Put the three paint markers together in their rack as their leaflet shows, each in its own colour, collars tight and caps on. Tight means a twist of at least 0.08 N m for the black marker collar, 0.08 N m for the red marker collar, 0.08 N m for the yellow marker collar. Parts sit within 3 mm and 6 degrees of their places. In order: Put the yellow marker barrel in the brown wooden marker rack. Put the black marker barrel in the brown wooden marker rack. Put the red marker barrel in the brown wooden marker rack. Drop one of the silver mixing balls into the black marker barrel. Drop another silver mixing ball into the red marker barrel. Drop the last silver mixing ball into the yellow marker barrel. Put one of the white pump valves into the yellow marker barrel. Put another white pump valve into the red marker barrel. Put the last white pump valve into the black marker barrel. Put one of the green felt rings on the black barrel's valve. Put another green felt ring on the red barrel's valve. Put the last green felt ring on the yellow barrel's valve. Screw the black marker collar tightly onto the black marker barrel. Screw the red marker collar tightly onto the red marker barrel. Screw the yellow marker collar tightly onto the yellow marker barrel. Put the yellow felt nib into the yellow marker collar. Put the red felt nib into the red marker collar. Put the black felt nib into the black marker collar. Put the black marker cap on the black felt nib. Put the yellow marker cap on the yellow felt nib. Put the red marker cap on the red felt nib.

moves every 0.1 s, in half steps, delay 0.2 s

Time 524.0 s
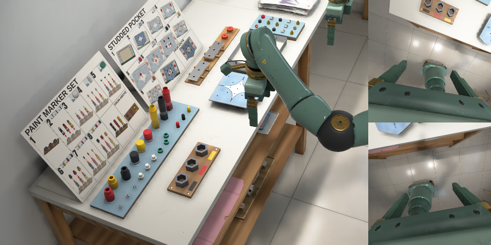C544 R588780629500600500540500592110e653733660 L518764529501600500537500593110e556730471

hold
R500504500 L500504500
R500516500e498502503 L500516500e497496494
R501530498e498510508 L500530500e493498487
R500540500e498524508 L498542499e491514488
R499550502e496532507 L500550500e492526491
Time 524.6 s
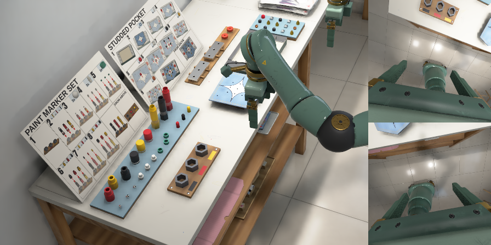C544 R588784629500600500540500592110e653735661 L518768529501600499537500593110e556730469

R500548500e496532507 L500548500e493528492
R503542499e496532507 L501542498e492528493
R502534501e496530507 L501534498e491526495
R500536500498500499500e494532506 L503536499e491526495
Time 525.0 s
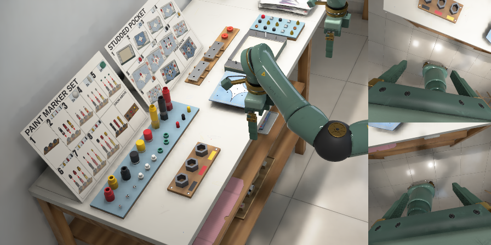C544 R588795629500600500540500592110e652742663 L518779529501600499537500593110e554736467

R501534498e494530506 L502534501e491526495
R503534499e495530509 L500534500e490528497
R502538501e495534509 L501538498e490530494
R500542500e493538508 L501542498e490532494
